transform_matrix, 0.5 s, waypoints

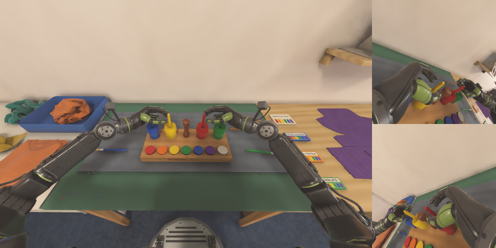R 505 -96 173, 0 97 -23, 100 -1 -1, 31, tips 15 24 124, 24 70 126, 7 70 125, -10 40 66, -21 39 59. L 505 94 169, -1 -98 -22, -100 1 1, 31, tips 15 -24 124, 24 -69 125, 6 -70 125, -10 -40 66, -21 -39 60. Base. Head 0 45. Camera 103 0 530, 71 0 -71, 0 -100 0
right matrix: 0.012 1.000 0.004 0.505 0.227 -0.006 0.974 -0.096 0.974 -0.010 -0.227 0.173; gripper: 0.031; thumb: 0.015 0.024 0.124; index: 0.024 0.070 0.126; middle: 0.007 0.070 0.125; ring: -0.010 0.040 0.066; little: -0.021 0.039 0.059
left matrix: 0.007 -1.000 -0.013 0.505 -0.220 0.012 -0.975 0.094 0.976 0.010 -0.220 0.169; gripper: 0.031; thumb: 0.015 -0.024 0.124; index: 0.024 -0.069 0.125; middle: 0.006 -0.070 0.125; ring: -0.010 -0.040 0.066; little: -0.021 -0.039 0.060
base: 0.000 0.000 0.000
head: 0.000 0.785

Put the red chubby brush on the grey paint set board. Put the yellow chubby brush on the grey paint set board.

right matrix: 0.012 1.000 0.004 0.505 0.230 -0.007 0.973 -0.095 0.973 -0.011 -0.230 0.172; middle: 0.007 0.070 0.126
left matrix: 0.009 -1.000 -0.012 0.504 -0.221 0.010 -0.975 0.092 0.975 0.011 -0.221 0.168; thumb: 0.015 -0.023 0.124; middle: 0.006 -0.071 0.125; little: -0.022 -0.039 0.060
